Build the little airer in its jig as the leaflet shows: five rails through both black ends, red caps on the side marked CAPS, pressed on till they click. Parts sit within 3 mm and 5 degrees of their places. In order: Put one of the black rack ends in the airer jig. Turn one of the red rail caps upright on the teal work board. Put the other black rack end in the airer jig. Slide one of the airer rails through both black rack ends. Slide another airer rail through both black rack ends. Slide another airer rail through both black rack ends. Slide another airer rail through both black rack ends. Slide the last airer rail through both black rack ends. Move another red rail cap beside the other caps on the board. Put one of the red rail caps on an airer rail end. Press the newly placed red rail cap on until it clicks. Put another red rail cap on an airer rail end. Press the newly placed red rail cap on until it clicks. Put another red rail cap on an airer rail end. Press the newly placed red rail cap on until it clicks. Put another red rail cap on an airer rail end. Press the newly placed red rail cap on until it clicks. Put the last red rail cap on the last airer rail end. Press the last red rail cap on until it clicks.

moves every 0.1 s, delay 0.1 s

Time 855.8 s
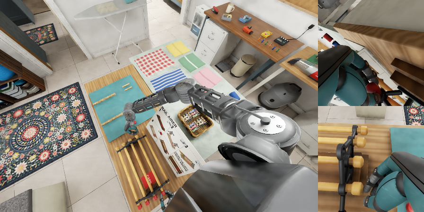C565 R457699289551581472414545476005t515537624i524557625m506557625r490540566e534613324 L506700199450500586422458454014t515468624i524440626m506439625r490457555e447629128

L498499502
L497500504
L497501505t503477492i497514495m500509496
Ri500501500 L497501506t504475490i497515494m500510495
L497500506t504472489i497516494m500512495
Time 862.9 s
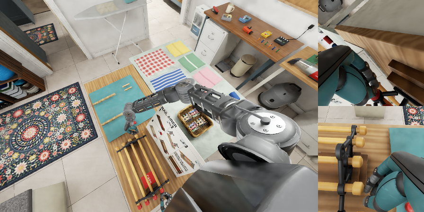C565 R457699290550582472414545476005t515537624i523556625m506557625r490540566e534613324 L505701197451507587420457458000t516455621i523446624m506448621r490459559e444626127

Ri501501501 L504500492t500498500i500503500m500499502
R500500498 L506499490i500502500r500499498
L505499492i500502499r500499499
L503500494t500507503i500497501m501497502r500501506
Ri500500499
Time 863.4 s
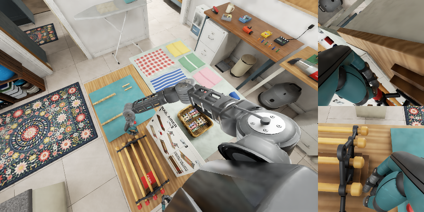C565 R457699289551581472414545476005t515537624i524557626m506557625r490540566e534613324 L507701193450507587420457458000t516456622i523446625m506447623r490458557e445626126

Lr500501506
Lr500500505
Lm500499500
R499500502 L501498499t500505500i500495500m500495500r500500502
R495497509 L505491493t500517500i500484500m500484500
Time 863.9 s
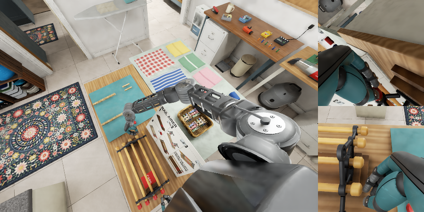C565 R457699289551581472414545476005t515537624i524557625m506557625r490540566e534613324 L507701193450507587420457458004t515463625i523444626m507443625r490459566e446626125

R491491518 L509482489t500518499i500486499m500483500
R495480529 L509468499i500487499m500487500
R503471538 L506456515500499498500t500506500i500493500
R511471546501500499500e513481518 L498458533499495494500
R516478550501500498500e513482516 L489467544499491490500
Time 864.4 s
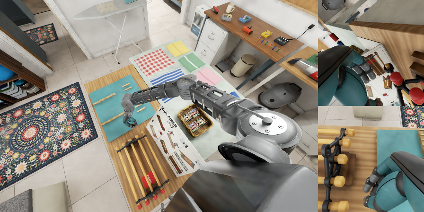C565 R456689304551581472414545476005t515537624i524557625m506557625r490540566e535609327 L510685195449509586420459457042t515481624i523425625m507425625r490459566e444621121

R519488554501500497500 L481480550498487485500
R520495556502500497500 L476491553497484482500e497510514
R519498555502500496500 L473495554497484481500e497513518
R516498553502500497500 L472495554497484480500e498513518
R512498540501500498500 L471494554497483480500e500514520
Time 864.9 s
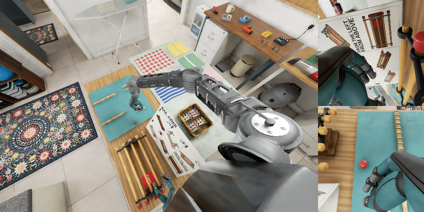C565 R466684333555579474417550478005t515537624i524557625m506557625r490540566e540602333 L498678222434531569425481437043t515482625i523424625m507424625r490459566e441624126

R510498527501500498500 L471494554497483481500e500516524
R505499514 L471496554497484481500e499517528
L470497553497484480500e499516531
L470496552497484480500e499515534
L470495552497483480500e500514537
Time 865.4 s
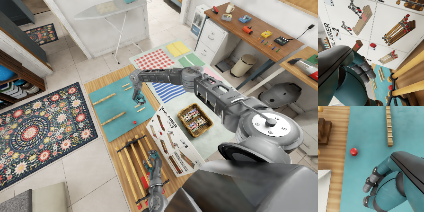C565 R469683343556579475418552478005t515537624i524557625m506557625r490540566e539601333 L481676251433559545445501416043t515482625i523424625m507424625r490459566e441632140

L470495553497483480500e500513540
L470497553496484480500e501511543
L471500552496484480500e503509543
L473504550497484480500e505507542
L475508547497483480500e507505541
